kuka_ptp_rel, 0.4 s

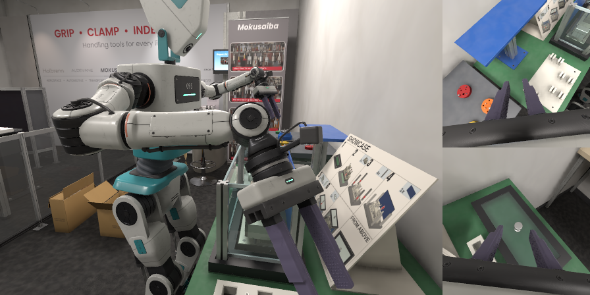R joints 64 64 -61 82 -132 68 53, 619 -543 957, 52 -34 -79, -55 -84 0, 60. L joints 131 97 -111 115 -76 76 -17, 432 388 1076, 46 -34 -82, -60 -80 0, 29. Torso joints 381. Base. Camera 568 -836 1223, -32 91 -25, 94 33 0

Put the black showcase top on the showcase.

R: PTP_REL {A1 -4.07, A2 -6.33, A3 -1.54, A4 -12.00, A5 -5.30, A6 -8.31, A7 2.99}
L: PTP_REL {A1 0.02, A2 0.08, A3 0.04, A4 0.06, A5 -0.01, A6 0.04, A7 -0.01}
